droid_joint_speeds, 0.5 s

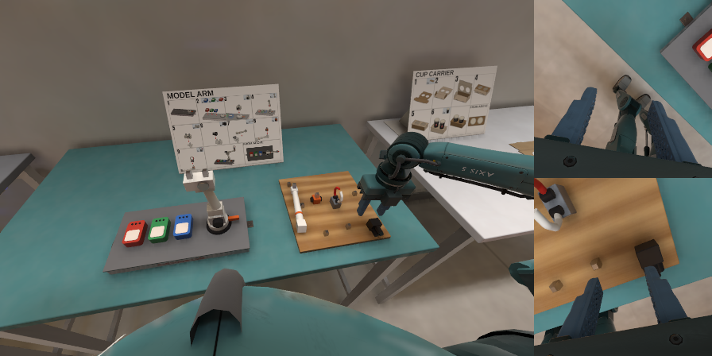R joints 70 73 -86 109 -101 77 -133, 398 -355 87, 0 1 -100, -16 -99 -1, 46. L joints 99 96 -87 123 96 -100 59, 310 420 248, 0 0 -100, 52 -85 0, 55. Torso joints 489. Base. Head -10 45. Camera 109 -14 557, 70 -12 -71, -17 -99 0

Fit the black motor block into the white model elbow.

[-0.08, 0.07, -0.03, -0.11, 0.00, -0.13, -0.41, 0.59, 0.00, 0.00, 0.00, 0.00, 0.00, 0.00, 0.00, 0.50, 0.000, 0.000, 0.000, 0.000, 0.00, 0.00]
